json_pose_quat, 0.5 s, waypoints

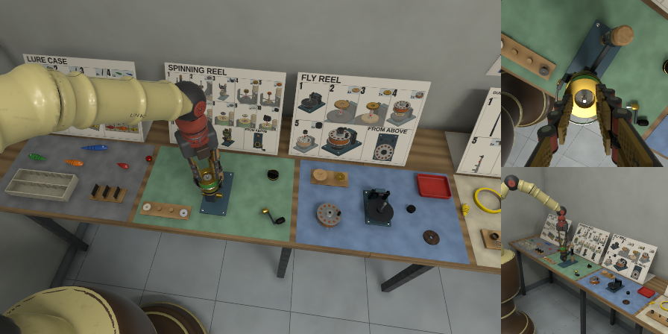R 417 -404 206, 0 0 -100, 28 -96 0, 31. Base. Camera -58 -470 932, 54 -7 -84, -17 -99 -2
{"arm": {"position": [0.417, -0.404, 0.206], "rotation": [0.001, 0.990, 0.143, -0.002], "gripper": 0.031}, "base": [0.000, 0.000, 0.000]}

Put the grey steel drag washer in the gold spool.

{"arm": {"position": [0.414, -0.385, 0.218], "rotation": [0.037, 0.991, 0.128, -0.011], "gripper": 0.044}}
